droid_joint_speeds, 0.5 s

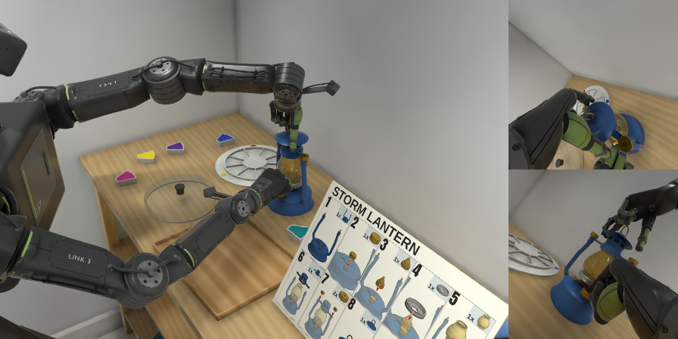R joints 55 -4 -66 57 -163 10 -149, 619 215 68, 46 52 -71, 48 53 70, 0, tips 21 44 81, 17 49 125, 6 44 74, -10 40 66, -22 38 60. L joints 103 7 -109 30 75 -102 101, 654 252 210, 0 0 -100, -9 -100 0, 95, tips 15 8 124, 24 -102 126, 6 -102 126, -10 -40 66, -22 -39 59. Torso joints 362. Base. Camera 482 -962 870, 5 85 -53, 100 -7 -2

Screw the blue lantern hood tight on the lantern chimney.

[0.00, 0.00, 0.00, 0.00, 0.00, 0.00, 0.00, 1.00, 0.000, 0.000, 0.000, 0.000, 0.000, 0.000, 0.000, 0.000, 0.000, 0.000, 0.000, 0.000, 0.000, 0.000, 0.000, 0.00, 0.01, 0.00, 0.02, 0.00, 0.01, 0.01, 0.21, 0.000, -0.021, -0.001, 0.000, 0.019, 0.000, 0.000, 0.021, 0.000, 0.000, 0.000, 0.000, 0.000, 0.000, 0.000, 0.000, 0.000, 0.000, 0.000]
